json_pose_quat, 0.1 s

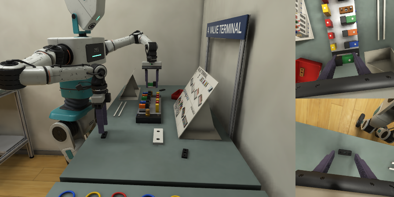R 319 -303 48, 1 0 -100, -28 96 0, 72. L 427 215 117, 0 -1 -100, -98 -19 0, 56. Base. Camera 731 -1028 454, -25 92 -32, 97 26 -1
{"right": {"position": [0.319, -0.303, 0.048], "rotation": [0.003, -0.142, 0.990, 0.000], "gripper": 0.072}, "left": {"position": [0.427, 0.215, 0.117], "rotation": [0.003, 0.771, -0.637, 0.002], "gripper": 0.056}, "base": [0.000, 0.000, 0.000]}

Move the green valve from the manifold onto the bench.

{"left": {"position": [0.426, 0.271, 0.094], "rotation": [0.001, 0.771, -0.636, 0.000], "gripper": 0.045}}
